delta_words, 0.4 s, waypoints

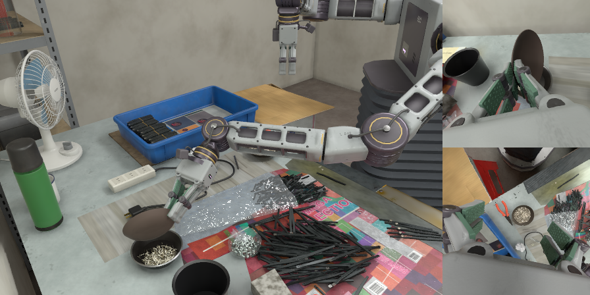R 197 404 1211, 0 100 0, -15 0 -99, 112. L -149 577 704, -49 52 -70, -84 -8 53, 6. Camera 1416, -3 50 87, 100 6 0

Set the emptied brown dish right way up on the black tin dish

R right 0 tipaway 0 L right 7 down 21 away 2 tipaway 21 ccw 10 tipleft 13 close 6
